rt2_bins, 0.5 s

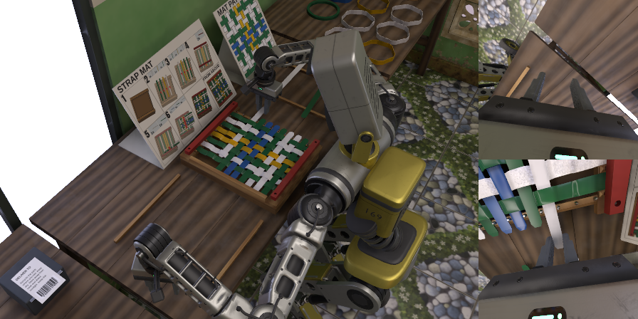R 438 -168 52, 0 0 -100, 100 3 0, 18. L 257 537 106, 0 0 -100, 88 48 0, 50. Base. Camera -202 878 1206, 38 -53 -76, -82 -58 0

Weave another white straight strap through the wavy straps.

0 128 138 128 128 128 128 223 128 128 128 128 128 128 140 128 128 128
